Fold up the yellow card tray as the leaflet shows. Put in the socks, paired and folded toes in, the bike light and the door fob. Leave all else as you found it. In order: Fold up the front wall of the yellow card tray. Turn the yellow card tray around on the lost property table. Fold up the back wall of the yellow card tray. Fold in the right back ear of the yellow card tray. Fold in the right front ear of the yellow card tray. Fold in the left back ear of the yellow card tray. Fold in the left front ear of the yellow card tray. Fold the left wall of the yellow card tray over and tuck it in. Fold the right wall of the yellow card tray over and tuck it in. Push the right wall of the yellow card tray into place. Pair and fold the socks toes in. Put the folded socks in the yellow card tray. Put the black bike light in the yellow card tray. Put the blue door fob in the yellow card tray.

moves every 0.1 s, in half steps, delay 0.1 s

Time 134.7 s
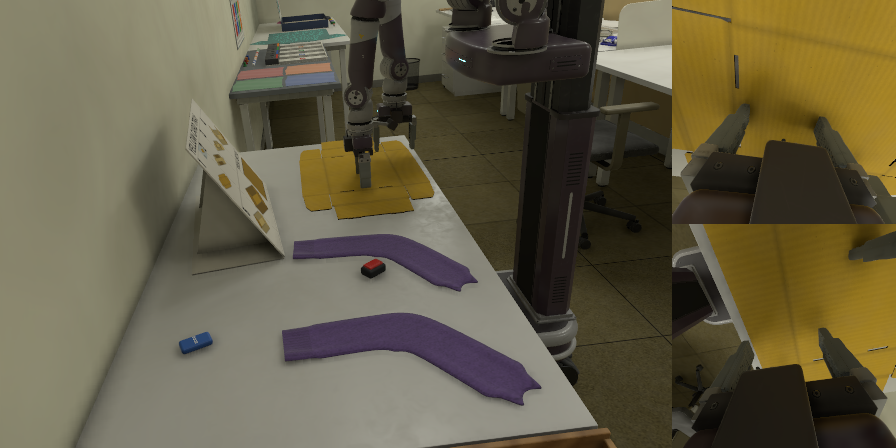C527 R535634626496600500400496492094e538507627 L509639589500600500492500600094e528515584

R506532500
R502522500
hold
hold
hold
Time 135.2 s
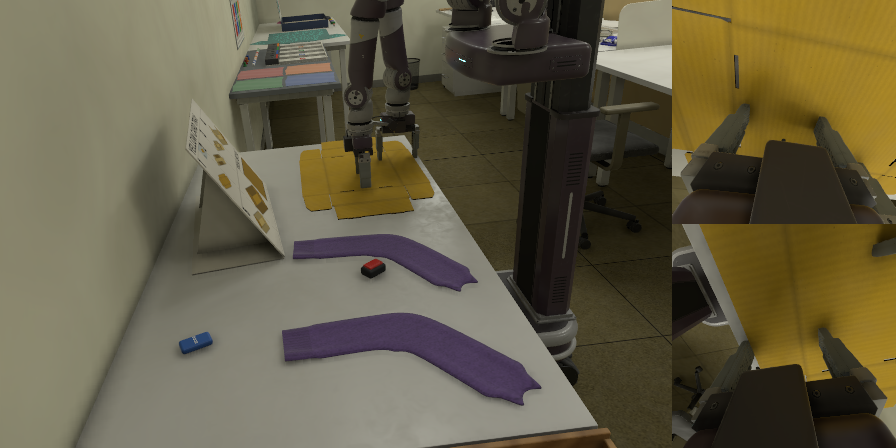C527 R536639626497600500400497492094e538512626 L509639589500600500492500600094e528515584

hold
R498502502
hold
R498500500
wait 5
R500500502
R502500502
R504500502
hold
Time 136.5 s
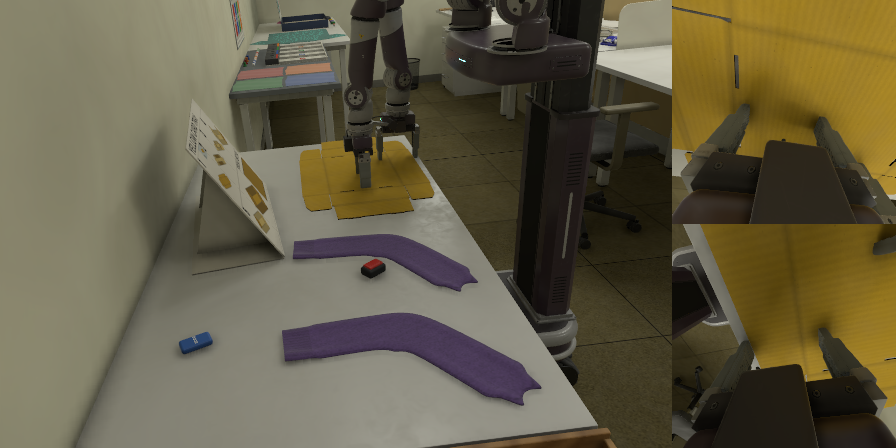C527 R537639626497600500400496492094e538512626 L509639589500600500492500600094e528515584

R500502500
hold
R500502500
R500502500
R498504500
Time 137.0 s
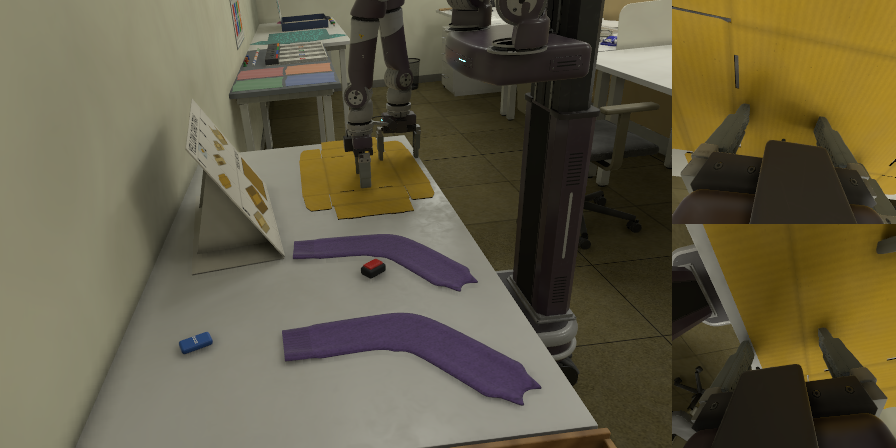C527 R537639626496600500400496492094e538512626 L509639589500600500492500600094e528515584

hold
R498500500
hold
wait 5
R496502500
R494504500
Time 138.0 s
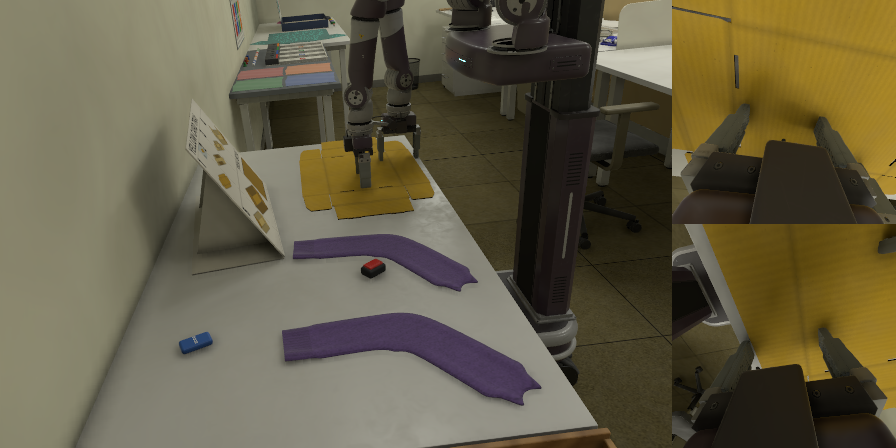C527 R537640626497600500400497492094e538513626 L509639589500600500492500600094e528515584

hold
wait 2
R494502498
R492502498
hold
hold
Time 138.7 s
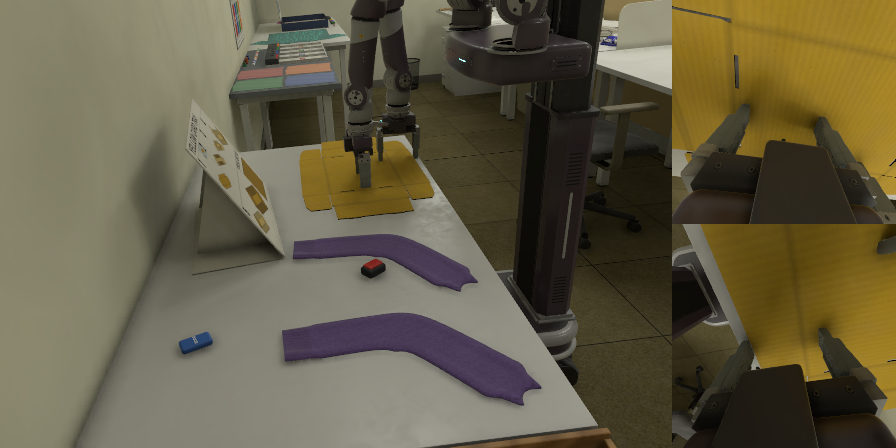C527 R537640626497600500400497492094e537513626 L509639589500600500492500600094e528515584

R494502500
hold
R492500500
R492496500
R492494500
R492488500
R492484500
